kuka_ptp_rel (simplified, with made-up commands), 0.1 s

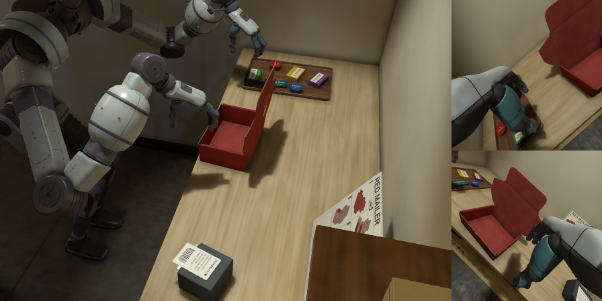R joints 73 48 -25 133 54 -101 38, 618 -201 1030, 0 0 -100, 97 25 0, 101, tips 22 -2 154, 30 118 155, 6 119 155. L joints 63 36 -4 120 45 -106 14, 688 315 1007, 0 0 -100, -98 20 0, 78, tips 21 -9 153, 30 -107 155, 5 -107 154. Torso joints 402. Base. Camera 970 -1324 1979, -15 72 -67, 97 23 2

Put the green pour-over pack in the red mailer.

R: PTP_REL {A1 -0.28, A2 0.20, A3 0.21, A4 -0.13, A5 0.11, A6 0.32, A7 -0.19}
R: GRIP(100.8)
L: PTP_REL {A1 -0.54, A2 1.21, A3 0.48, A4 -3.05, A5 5.11, A6 2.13, A7 -8.30}
L: GRIP(91.5)
L: SET_thumb({thumb_x 0.0, thumb_y 3.2, thumb_z 0.0})
L: SET_index({index_x 0.0, index_y -3.7, index_z 0.0})
L: SET_middle({middle_x 0.0, middle_y -3.7, middle_z 0.0})
